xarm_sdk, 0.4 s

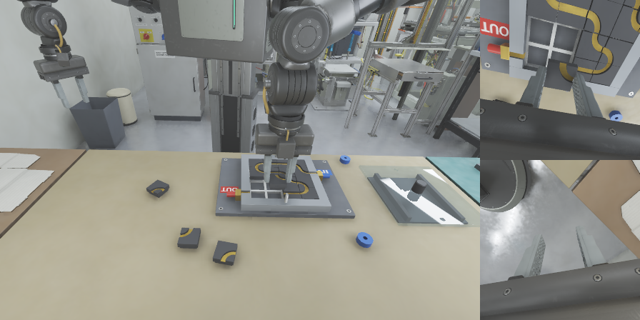R 405 -340 994, 0 0 -100, 94 -33 0, 45. L 500 298 932, 0 0 -100, -28 96 0, 38. Base. Camera 924 325 1265, -79 -22 -57, -28 96 2
right.set_servo_cartesian([405.3, -339.8, 993.9, 180.0, 0.0, 70.6])
right.set_gripper_position(348)
left.set_servo_cartesian([500.0, 298.2, 932.0, 179.8, 0.1, -163.9])
left.set_gripper_position(294)
base.move(0.0, 0.0, 0.0)

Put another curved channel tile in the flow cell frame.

right.set_servo_cartesian([405.2, -339.7, 993.9, 180.0, 0.0, 70.6])
left.set_servo_cartesian([500.1, 298.0, 915.6, 180.2, -0.1, -163.9])
left.set_gripper_position(210)
base.move(0.1, 0.0, 0.0)
